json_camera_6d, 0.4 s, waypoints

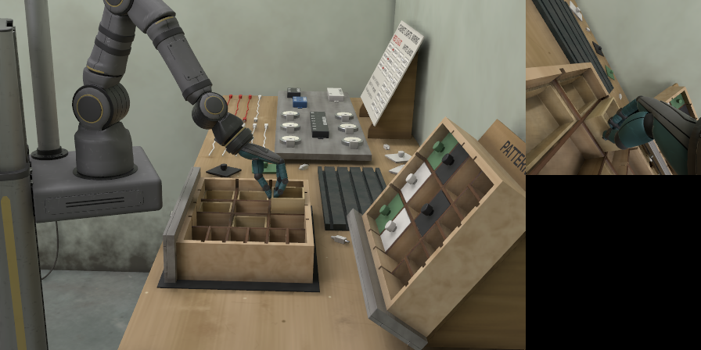R 19 39 1471, 13 99 8, 99 -13 -2, 0, tips 13 35 104, 17 45 105, 4 45 105. Base. Camera 593, 1 -95 -32
{"arm": {"position": [0.019, 0.039, 1.471], "rotation": [0.011, -0.082, 0.997, 0.992, -0.127, -0.021], "gripper": 0.000, "thumb": [0.013, 0.035, 0.104], "index": [0.017, 0.045, 0.105], "middle": [0.004, 0.045, 0.105]}, "base": [0.000, 0.000, 0.000]}

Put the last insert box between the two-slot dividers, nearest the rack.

{"arm": {"position": [0.019, 0.048, 1.474], "rotation": [0.019, -0.073, 0.997, 0.992, -0.123, -0.028], "gripper": 0.000, "thumb": [0.018, 0.070, 0.081], "index": [0.015, 0.019, 0.088], "middle": [0.004, 0.030, 0.096]}, "base": [0.000, 0.000, 0.000]}
